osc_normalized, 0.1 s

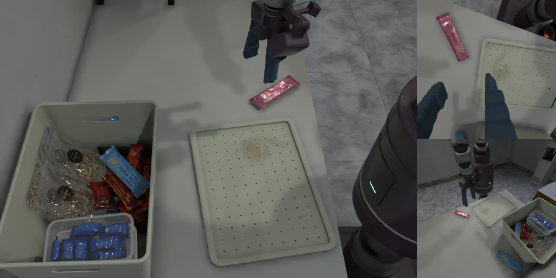R 359 -263 205, -2 5 -100, -45 89 5, 85. Camera 510 517 956, 0 -61 -79, -100 0 0

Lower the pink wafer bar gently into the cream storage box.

[-0.071, -0.105, -0.079, 0.005, 0.001, 0.057, -0.35]
